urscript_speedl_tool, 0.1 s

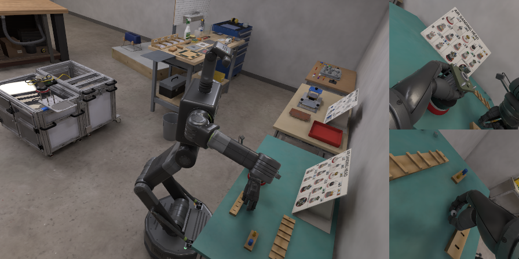R 433 1001 835, 0 100 0, -27 0 -96, 13, tips 16 35 123, 24 61 125, 6 64 125, -10 40 62, -21 39 56. L 515 944 1058, 12 9 -99, -99 -1 -12, 52, tips 19 -20 127, 25 -88 127, 2 -86 130, -13 -118 118, -30 -109 99. Base. Camera 1840, 8 56 82, 99 -14 0

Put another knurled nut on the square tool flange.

speedl(in_tool([0.000, 0.000, 0.000, 0.00, 0.00, 0.00]), a=5) # right
rq_move(255) # right
set_thumb([0.000, 0.000, 0.000]) # right
set_index([0.000, 0.000, 0.000]) # right
set_middle([0.000, 0.000, 0.000]) # right
set_ring([0.000, -0.001, -0.014]) # right
set_little([-0.002, 0.001, -0.012]) # right
speedl(in_tool([0.000, 0.000, 0.000, 0.00, 0.00, 0.00]), a=5) # left
rq_move(155) # left
set_thumb([0.000, 0.000, 0.000]) # left
set_index([0.000, 0.000, 0.000]) # left
set_middle([0.000, 0.000, 0.000]) # left
set_ring([0.000, 0.000, 0.000]) # left
set_little([0.000, 0.000, 0.000]) # left
set_base([0.000, 0.000, 0.00])
